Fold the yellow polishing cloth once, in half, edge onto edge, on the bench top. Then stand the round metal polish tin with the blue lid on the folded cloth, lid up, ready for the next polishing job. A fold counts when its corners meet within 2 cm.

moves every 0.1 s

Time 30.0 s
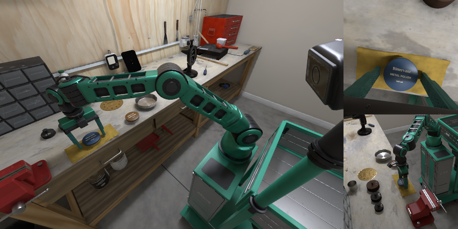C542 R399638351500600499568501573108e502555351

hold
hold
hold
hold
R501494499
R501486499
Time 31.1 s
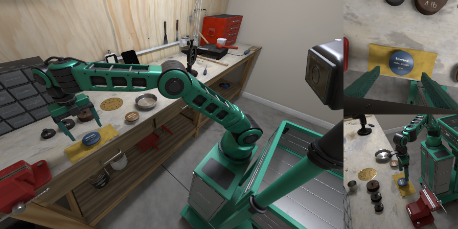C542 R401617349500600499568501573108e504552348

R516466485
R515476487
R512482490
R508489493
R504495496
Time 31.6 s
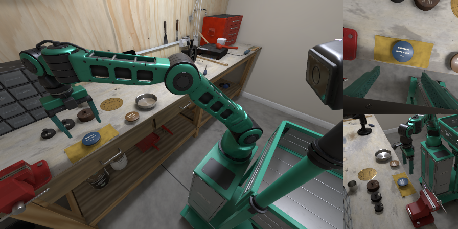C542 R407607344500600499568501573108e510545345

hold
hold
hold
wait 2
R502500499
hold
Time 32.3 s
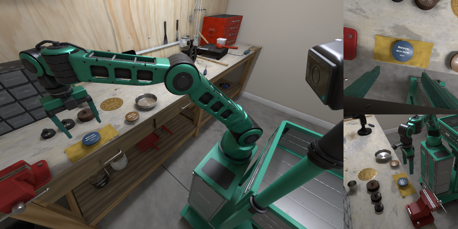C542 R407607344500600499568501573108e510546344

hold
hold
hold
hold
hold
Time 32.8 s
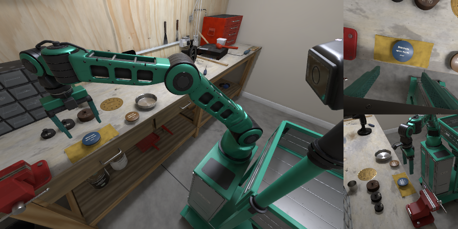C542 R407607344500600499568501573108e510545344

hold
hold
hold
hold
hold
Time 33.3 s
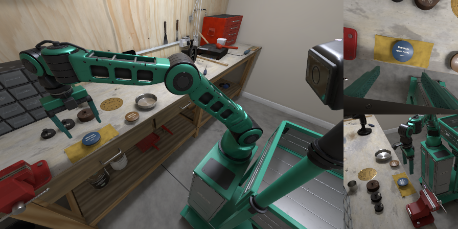C542 R407607344500600499568501573108e510545344

done
